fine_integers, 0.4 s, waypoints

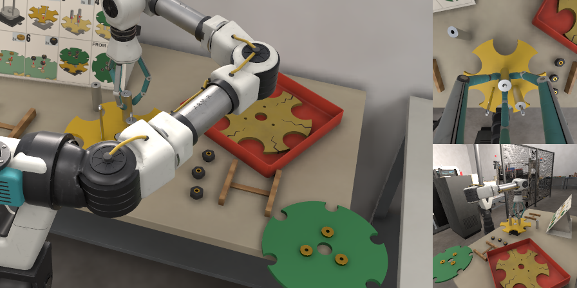R 525 -102 153, 0 0 -100, -60 -80 0, 21, tips 0 -17 198, 14 9 199, -15 9 199. Base. Camera -632 -438 1140, 73 6 -68, 14 -99 7
52527,-10170,15311,29763,-9952,-29,2116,0,-1709,19849,1425,864,19884,-1484,866,19858,0,0,0

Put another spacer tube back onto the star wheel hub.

52592,-10198,13064,29782,-9969,-2,669,0,-1409,19749,1026,565,19784,-1082,568,19758,11,0,0
